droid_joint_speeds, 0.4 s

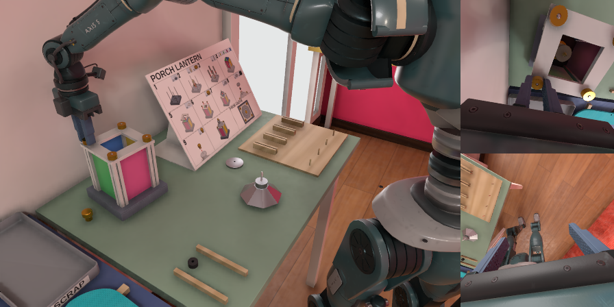R joints 92 52 -62 120 -73 115 -109, 357 -215 417, 0 0 -100, 0 -100 0, 110. L joints -67 127 -36 49 -160 -57 64, 313 727 175, 0 0 -100, -71 -70 0, 20. Torso joints 489. Base. Camera -458 493 614, 82 -12 -55, -15 -99 0

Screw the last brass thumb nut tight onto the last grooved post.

[0.00, 0.00, 0.00, 0.00, 0.00, 0.00, 0.00, 0.00, 0.00, 0.00, 0.00, 0.00, 0.00, 0.00, -1.69, 0.89, 0.000, 0.000, 0.000, 0.000]
